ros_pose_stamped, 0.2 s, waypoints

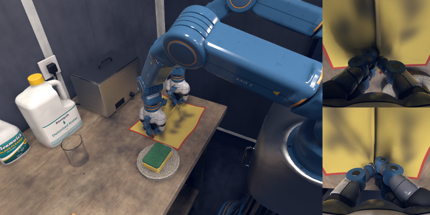R 550 -102 25, 0 0 -100, 100 2 0, 0, tips 0 -9 117, 16 6 119, -17 4 118. L 540 111 25, 0 0 -100, -100 -2 0, 0, tips 0 7 116, 16 -8 120, -16 -8 120. Camera 161 608 647, 44 -64 -63, -85 -53 -5
right_pose: {position: {x: 0.5500, y: -0.1021, z: 0.0245}, orientation: {x: 0.699, y: 0.716, z: 0.000, w: 0.000}}
right_gripper: {position: 0.0000}
right_thumb: {thumb_x: 0.0000, thumb_y: -0.0092, thumb_z: 0.1172}
right_index: {index_x: 0.0164, index_y: 0.0061, index_z: 0.1187}
right_middle: {middle_x: -0.0171, middle_y: 0.0043, middle_z: 0.1178}
left_pose: {position: {x: 0.5403, y: 0.1107, z: 0.0251}, orientation: {x: -0.715, y: 0.699, z: 0.000, w: 0.001}}
left_gripper: {position: 0.0000}
left_thumb: {thumb_x: 0.0000, thumb_y: 0.0074, thumb_z: 0.1164}
left_index: {index_x: 0.0158, index_y: -0.0077, index_z: 0.1195}
left_middle: {middle_x: -0.0160, middle_y: -0.0081, middle_z: 0.1196}

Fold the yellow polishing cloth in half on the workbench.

right_pose: {position: {x: 0.5505, y: -0.1019, z: 0.0310}, orientation: {x: 0.698, y: 0.716, z: -0.001, w: 0.000}}
right_thumb: {thumb_x: 0.0000, thumb_y: -0.0001, thumb_z: 0.1119}
right_index: {index_x: 0.0151, index_y: -0.0004, index_z: 0.1160}
right_middle: {middle_x: -0.0151, middle_y: -0.0003, middle_z: 0.1151}
left_pose: {position: {x: 0.5407, y: 0.1109, z: 0.0316}, orientation: {x: -0.712, y: 0.702, z: 0.002, w: -0.002}}
left_gripper: {position: 0.0004}
left_thumb: {thumb_x: 0.0000, thumb_y: -0.0003, thumb_z: 0.1115}
left_index: {index_x: 0.0153, index_y: -0.0028, index_z: 0.1176}
left_middle: {middle_x: -0.0150, middle_y: -0.0041, middle_z: 0.1176}
